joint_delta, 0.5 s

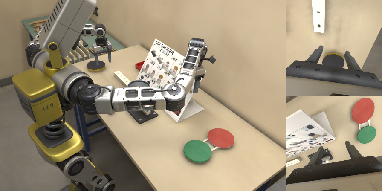R joints 94 49 -78 75 89 -105 46, 518 -331 222, 0 0 -100, -34 -94 0, 71. L joints 85 57 -88 95 87 -88 -70, 467 299 102, 0 0 -100, -95 31 0, 70. Torso joints 432. Base. Camera -330 -886 934, 55 57 -62, 72 -69 0

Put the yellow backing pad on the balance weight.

R490503498505497510501500 L443543514314494550211500 T508 B500500500
